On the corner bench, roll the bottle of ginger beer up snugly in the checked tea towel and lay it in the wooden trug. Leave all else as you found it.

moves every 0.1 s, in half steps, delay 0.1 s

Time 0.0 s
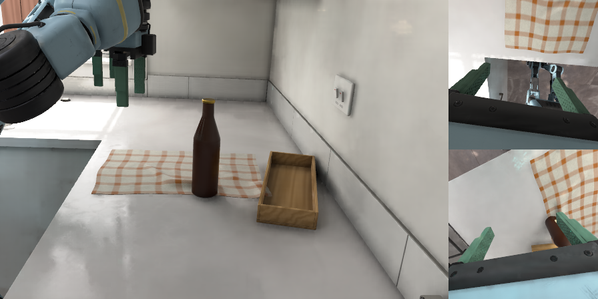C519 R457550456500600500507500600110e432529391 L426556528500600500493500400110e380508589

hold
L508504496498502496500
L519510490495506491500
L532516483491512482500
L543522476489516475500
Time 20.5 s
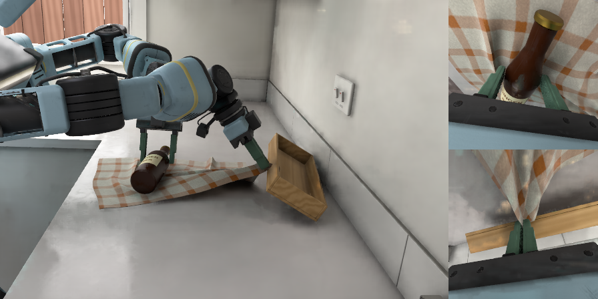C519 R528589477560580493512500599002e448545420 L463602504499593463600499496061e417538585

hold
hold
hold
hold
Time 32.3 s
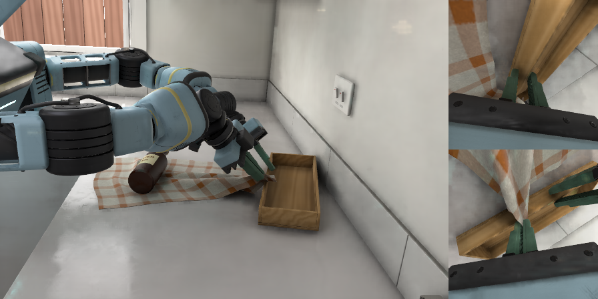C519 R526596475565572522511462592002e450551397 L533602496560564452571430497018e436552562

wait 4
R501486498
R501472496 L499506502
R492466491
R484470484
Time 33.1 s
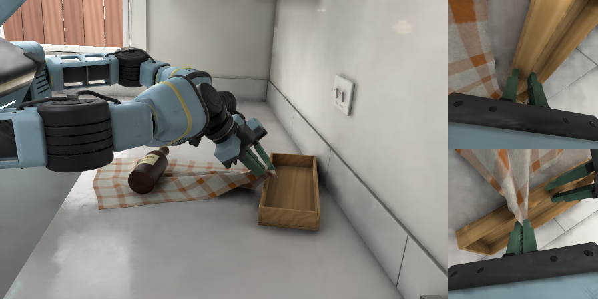C519 R525591474565572523511462592002e450550396 L533602496560564452572430497018e436552562

R481480479 L506506499
R480490481 L514506499
R486498489 L521504499
L526504500
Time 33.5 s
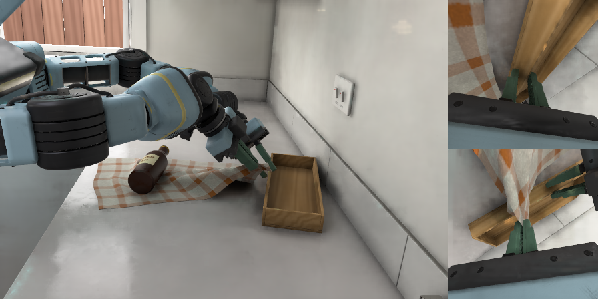C519 R521588471565572523510462592002e450546390 L534602495560564452572431497018e436552561

L526504503501498498490
L522504502
L514506501501500498514
L510522503502500501507
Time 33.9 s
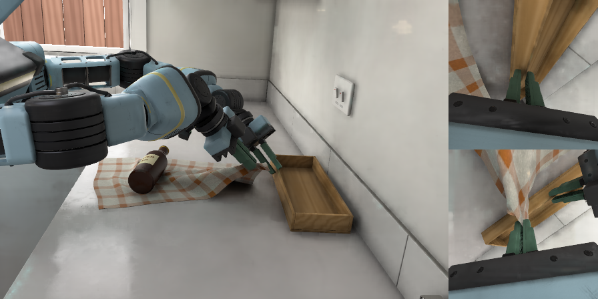C519 R520587470566572522511462592002e450546389 L538599495560563452571430497010e438553558

hold
hold
hold
hold
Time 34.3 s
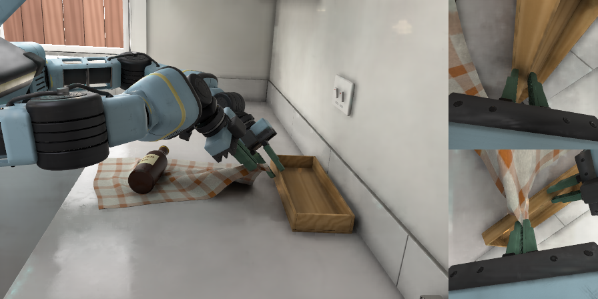C519 R521588470565572522511462592002e450546389 L539601495560564452572430498018e439554557

hold
hold
R505514494493500505500 L499496504503500500522
R510528490486500507500 L494486508
R513542487478498511500 L487474513
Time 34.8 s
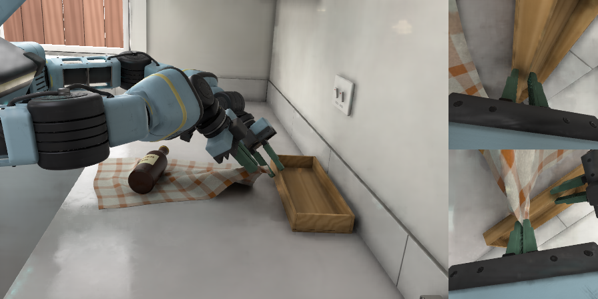C519 R521590469564574520511465593002e450546390 L538601496560564452572431497025e438554558

R514552483473498514500 L477462515499500502540e484484526
R511552483475498511500 L464458512501500506540e477478531
R507546485482498506500 L454464509503500513534
R503542487491500505500 L447468505503500515500
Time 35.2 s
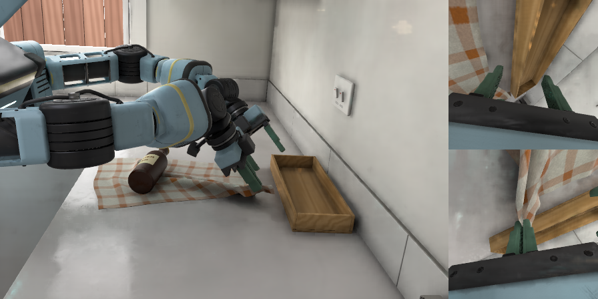C519 R524600466557582507512483598002e450550398 L532593498558566453574433497076e435550563

R498534490496500502534 L442474501503500515500
R497520495 L441476503503500518500
R498502499500500500500 L442474504503500518500
R496476502 L442476501503500518500
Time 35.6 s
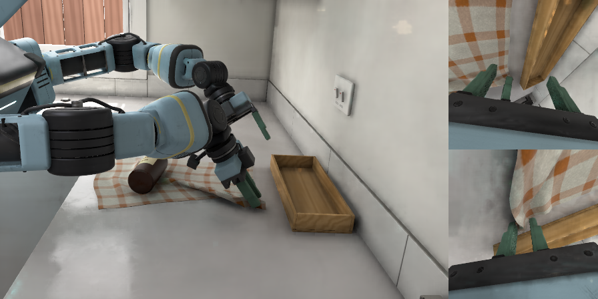C519 R524606464556583505512486598030e450553398 L519587499550574454582443496088e430543568

R489454501502502501500 L440480497503500521500
R470444496505510507500 L441484493503500521500
R452444492507518514500 L444490490503502521500e493492505
R445452491510524519500 L445496488503502521500
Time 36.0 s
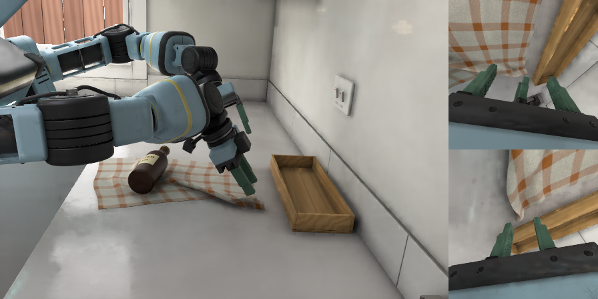C519 R519596464553585504517484597036e450548397 L506583498538581456589455495088e426537571

R445466491511526522500 L449504487503502521500
R442478491511528522500 L450508482503502521500
R438484493512528523500 L452508479505502522500
R437492495511528522500 L454510480505502522500
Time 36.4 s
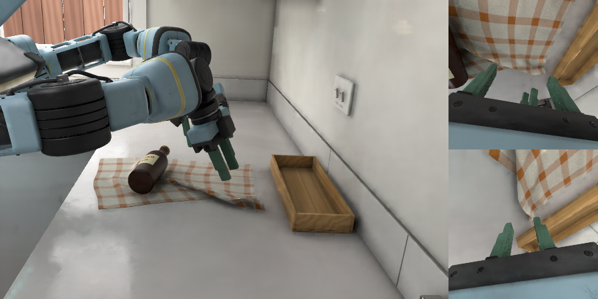C519 R508590462542591502536481591036e449542393 L496583495526587458595468493088e425535571

R436498496511530522500 L452512479503502521500
R434504498512528520500 L452512479503502521500
R432508498512528520500 L455510479503502521500
R432510498512528520500 L457510480503502521500
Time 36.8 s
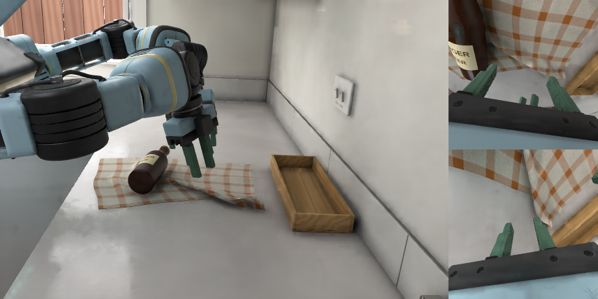C519 R492589461526596504560481577036e449542389 L485586490509592461599487491088e427533568

R433510497511528522500 L460510483503502518500e510506490
R433510499511528522500 L470506486503502513500e508508494
R432508501512528520500 L481504492501502508500e504500495
R430510500512528520500 L490502497
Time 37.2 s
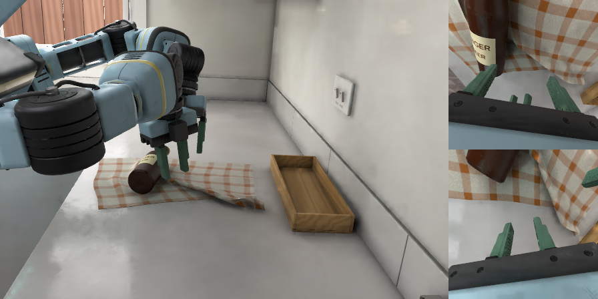C519 R479591461514599507576485563036e449544384 L478587487498593462599498490088e429534566

R432508498512528520500 L496500499502500501500
R432510498511528522500 L500502500
R436508499512528520500e497512472
R445508501509524518500
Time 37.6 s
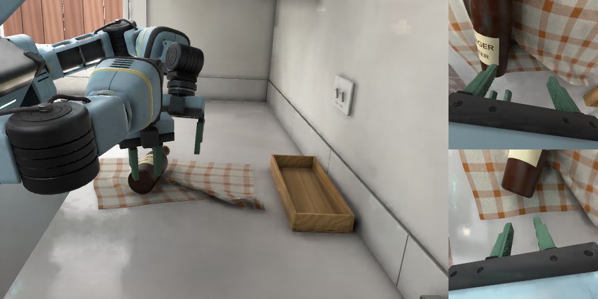C519 R463593460501599514590493544036e449548378 L476588486496593463599500489088e429533566

R459504500507516514500
R479502501505508507500
hold
hold
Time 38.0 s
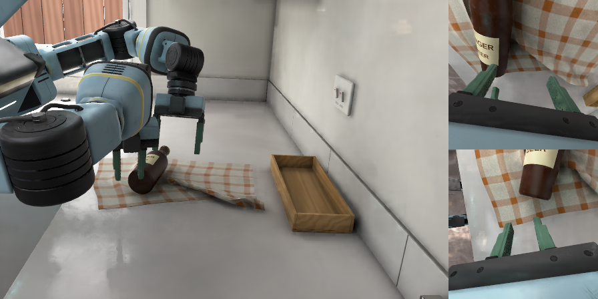C519 R454594460494598520595499531036e449550373 L476588486496593463599500489088e429533566

hold
R500500500 B499500501
B491499507
B478498516
B469497522
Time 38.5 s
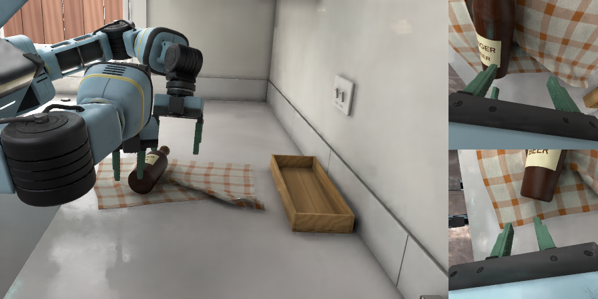C519 R453594462493598520595500532036e448550374 L474588488496593463600500491088e427533566

B471498521
B483499512
L508506499499500502500
L513508500
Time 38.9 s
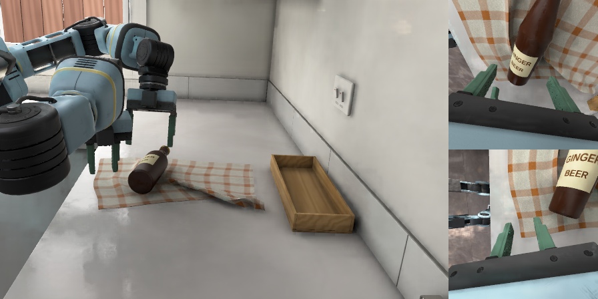C519 R439593466493598520593499537036e441550379 L460587493499593463600499496088e409533569

hold
hold
hold
hold
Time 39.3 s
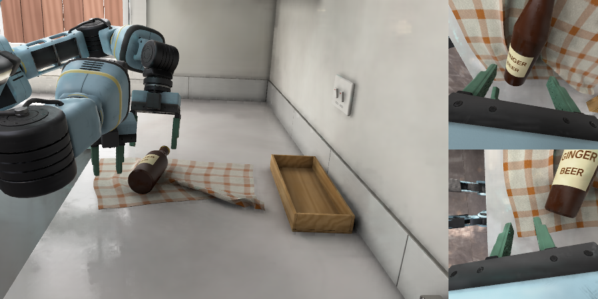C519 R441594466493598520593499537036e441550379 L462588493498593462600500495088e410534569

hold
R500514497 L498516496500504500485
R499528494500502500500 L495532493500506500500
R500546490500504500500 L495542493500506500500
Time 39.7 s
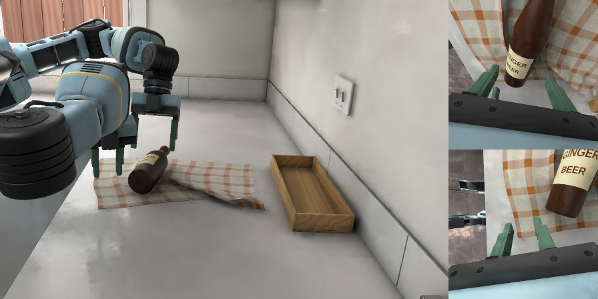C519 R441595466493598520593499537036e441551378 L462589493498593462600500494081e410534569

R502556488500506500500 L498542496500504500500
R502550491 L498542499
R501534496500502500500 L500540500
R500524497 L499536502
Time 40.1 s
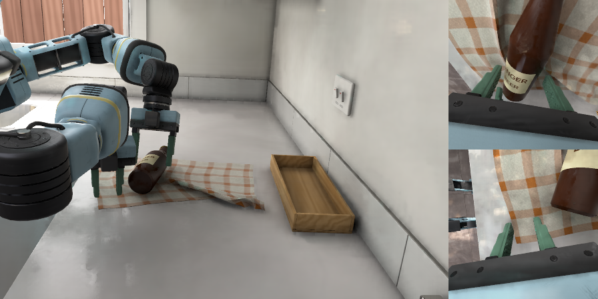C519 R442606463493598520594500534036e441557376 L461599492497593463600500491073e411538569

R500518500500500500492 L500530500500500500460
R504508501 L500518500500500500460
R507506501499500502490 L502506501500500500460
R510506503499500502490 L502504501500500500490
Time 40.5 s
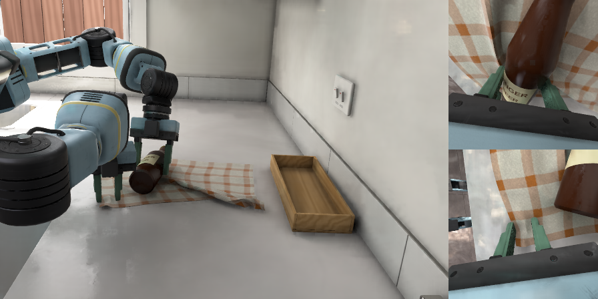C519 R442609463493598520594499534028e441558375 L461604492497593463600500491061e412540569

R510506503500500500490 L500504500500500500490
R510506503500500500491 L502504501500500500490
R510506503498500499493
R507506504
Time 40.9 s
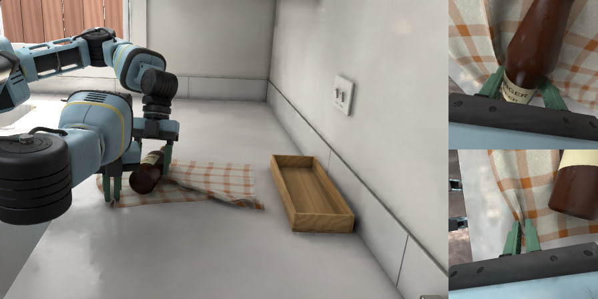C519 R444609464493598520594500534006e441558376 L461604492497593463600500491060e412540569

R507506504500500500500
hold
hold
R503506500500500500490
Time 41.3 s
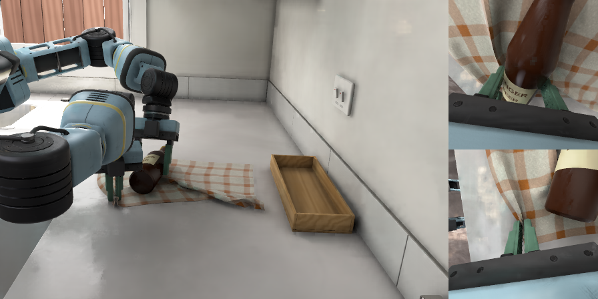C519 R445609464493598520594500534006e441558377 L461604492497593463600500491060e412540569

hold
hold
hold
L500482503e497500503
R498506499 L500460500
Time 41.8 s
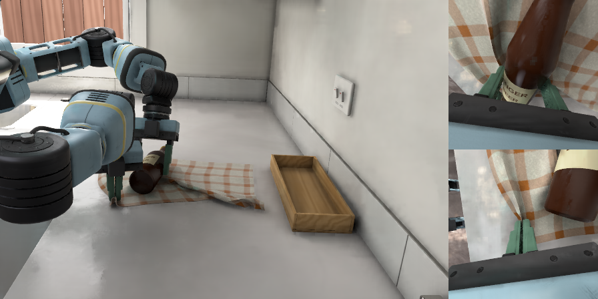C519 R445609464493598520594500534002e441558377 L461604492497593463600500491060e412540569

R489500501500506500500 L505444491500496500500
R476494501500510500500 L508444481500492500500
R467494502500514500500 L513462472500490500500
R462496502500520500500 L517484467500488500500
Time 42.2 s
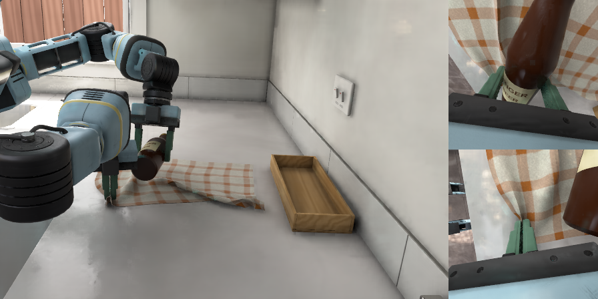C519 R442608465494598520596500529002e441558377 L462594489498593463600500495060e412536568

R461498504500522500500 L512496479
R459498505500522500500
R457500506500522500500 L499496502
R458500504499522502500e502490507
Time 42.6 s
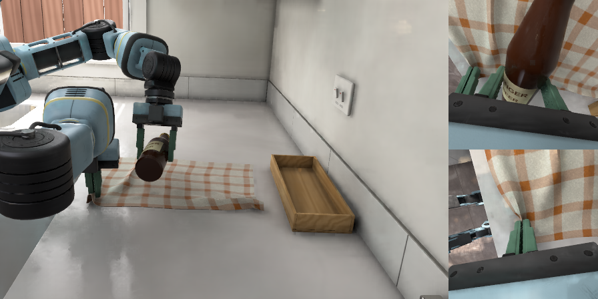C519 R433608466498598521599499513002e441557377 L464593485499593463600500499060e414534564

R466500503499518502500
R472500503500514500500
R483500502500508500500
hold
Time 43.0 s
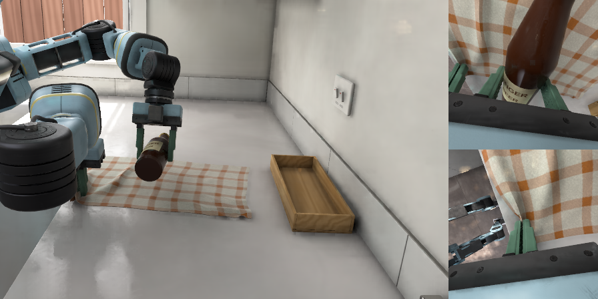C519 R426608466501598521600499500002e442555379 L464593485499593463600500499060e414534564

hold
hold
hold
R498500499
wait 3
L494514498500502500500
L490530497500506500500
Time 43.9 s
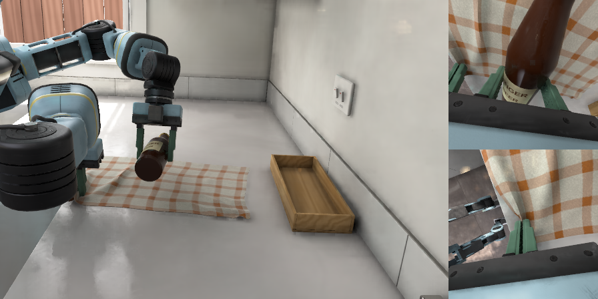C519 R426608466500598521600500500002e442555379 L464593485499593463600500499060e414534564

L487540497500508500500
L488538498498506499500
L494530498e503524505
L497520500e504518501
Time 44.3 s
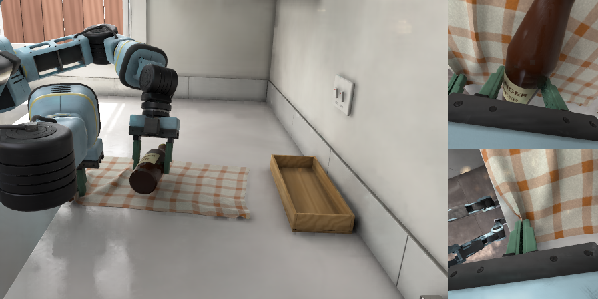C519 R426608466500598521600500500002e442555379 L462601485498593463600500495061e415537564

L500508500
hold
hold
hold
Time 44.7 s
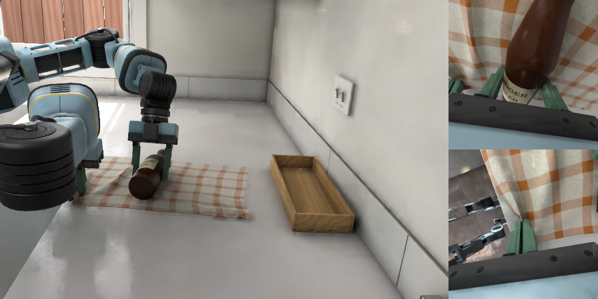C519 R426608466500598521600500500002e442555379 L462604484498593462600500494060e415540565

L500506500502500501527
hold
hold
hold
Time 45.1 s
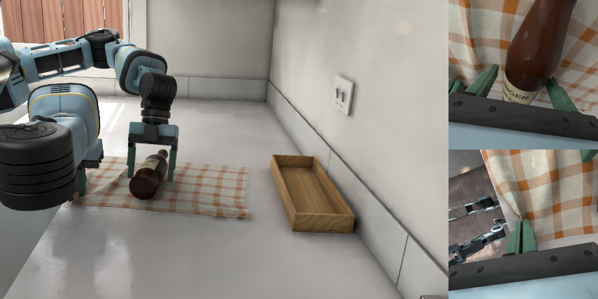C519 R426608466500598521600500500002e442555379 L462605485498593463600500494087e416540564

L499488502
L499468507503500500500
L497444516506500499460
L494426523508500499460
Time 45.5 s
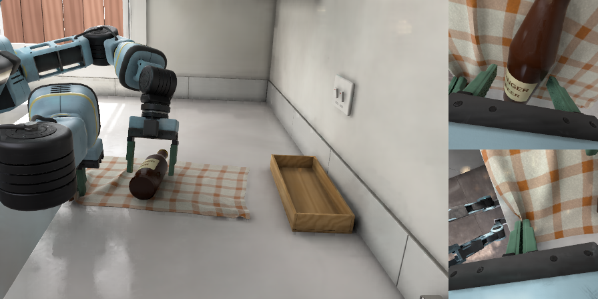C519 R426608466500598521600500500002e442555379 L461600486498593464600500494087e415538565

L475434537508500499460
L451468556507500501470
R500500500500502500500 L436494569507498501500e442504561
L430502569507498501500
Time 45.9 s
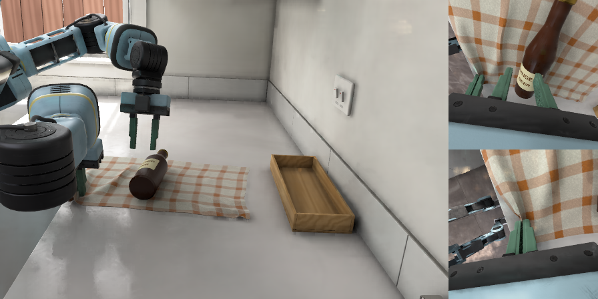C519 R426608466500598521600500500002e442555379 L454589496498595470600500495036e408531570

L428506568507500501500
L427508567507500501500
L423518559507500501500
L419532542507500501500
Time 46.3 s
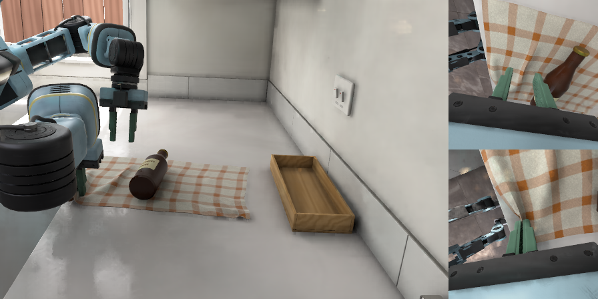C519 R426608466500598521600500499002e442555379 L438591510499597474600500496036e392533583

L428536524507500501500e453526532
L444532511506500499500e471526520
L465522505
L486510501502500501500
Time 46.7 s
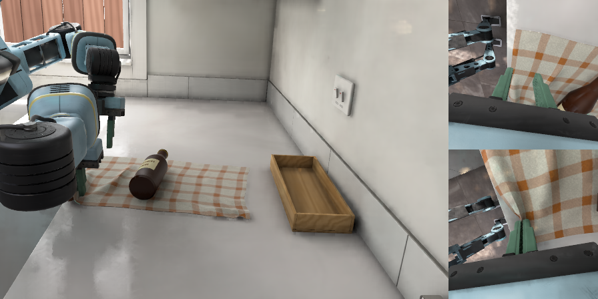C519 R426607466500598521600500499002e442555379 L423598515500598479600499496036e381539591

hold
hold
L500500500
L500508500
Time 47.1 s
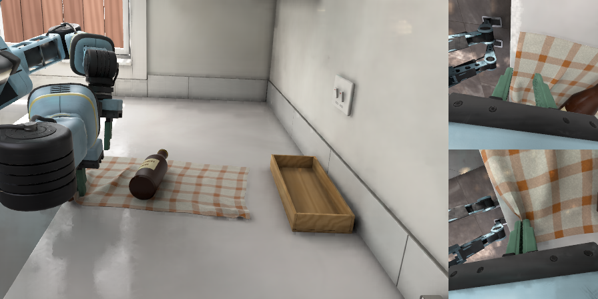C519 R426608466500598521600500499002e442555379 L422599515499598479600500496036e381540591

L503524503
L505536504
L503540505
L502536504
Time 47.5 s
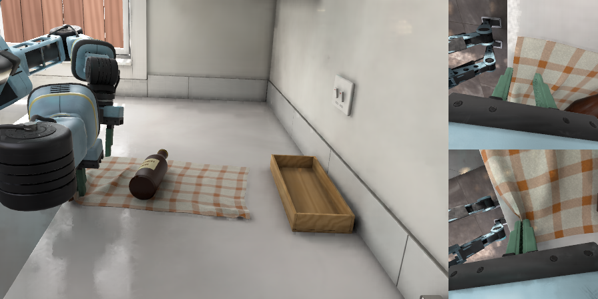C519 R426608466500598521600500499002e442555379 L423605516499598479600500496036e381541591

L500526503
L503514500500500500492
L506508499
L510508500500500500490
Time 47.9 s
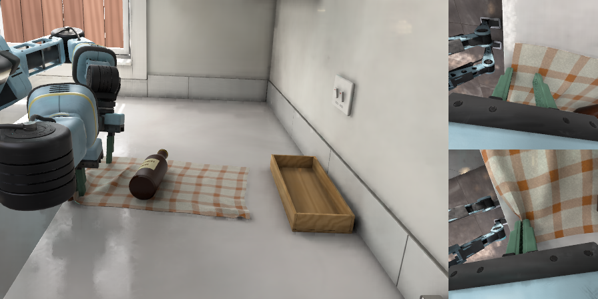C519 R425607466501598521600500499002e442555379 L423608516499598479600500496030e382542591

L510506500500500500490
L510506500500500500490
L510506500500500500491
L510506500500500500492
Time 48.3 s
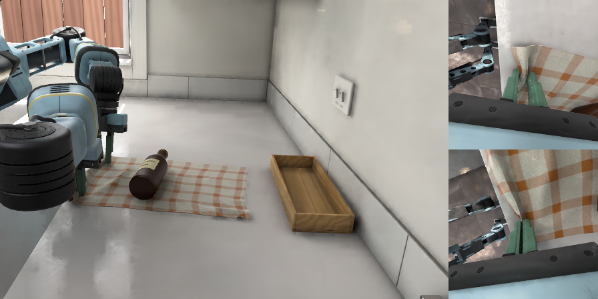C519 R425608466500598521600500499002e442555379 L426608516499598479600500496010e383542590

L507508501500500500495
L507508501
hold
hold
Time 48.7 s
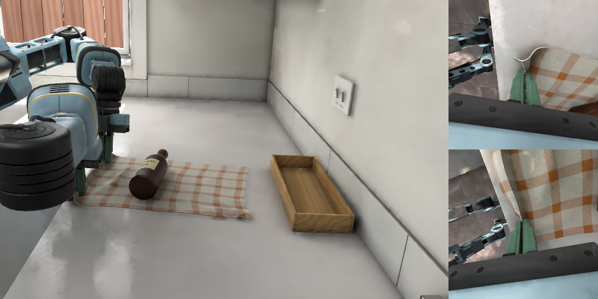C519 R425608466500598521600500499002e442555379 L427608516499598479600500496002e384542590

hold
R507480501500502500500 L510488500
R516460503500506500500 L521466499
R526444500500506500500 L530444499500502500500e512480489
R531434500500506497500 L534432500501502498500e513478487
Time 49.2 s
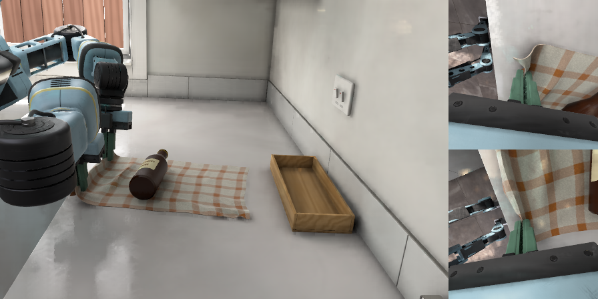C519 R427603466501598521600500497002e441553379 L429605516499598479600500496002e385540589

R541432500501504496500 L541428497501502496500e514474486
R550438499499502494500 L549432497499502494500
R559446497498502490500 L558442496499500492500
R567456498500500487500 L565452494499500489500
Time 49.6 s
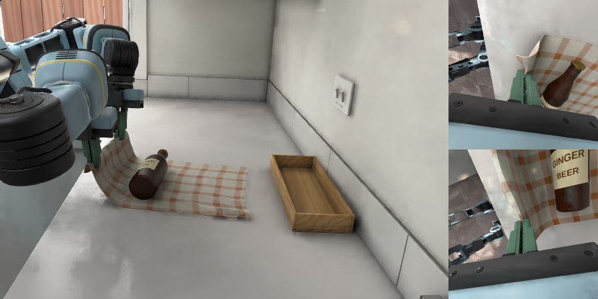C519 R436589466504598521600497494002e441545379 L438590516501598479600497494002e388534586

R572468497500500484500 L573462493499500486500
R578480497498500483500 L579476492498500483500
R579496495498500480500 L580494494499500479500e527502483
R579512495498502477500 L582512495498500477500
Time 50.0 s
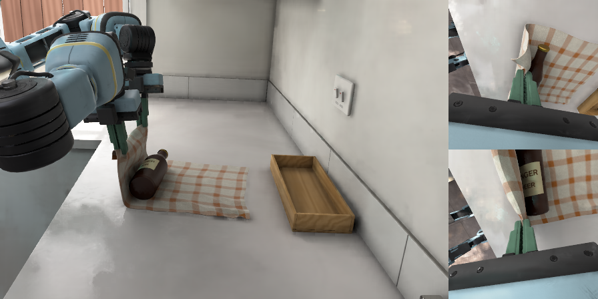C519 R452581466515597520599486495002e440541379 L454581514511597478599487494002e394529581

R573530496499502479500 L578530494498500477500
R562544497501500480500 L568544496499500479500
R548546498501500483500 L549548497500500482500
R534538500500500487515 L535540498499500486513
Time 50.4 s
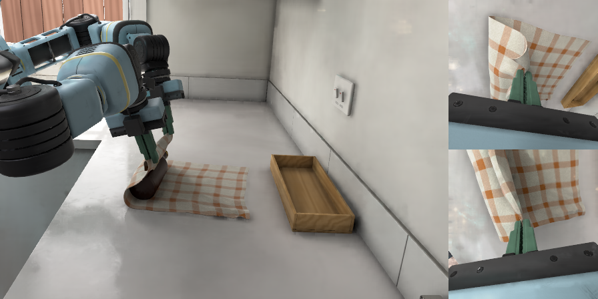C519 R468587465529594519596471494002e440544378 L471587513526594478596472494002e400532578

R521518499498500493513 L523522501
R515504497500500497522 L516504500500500497526
R515494497e498490499 L515496497
R514490499 L515492497e508502494
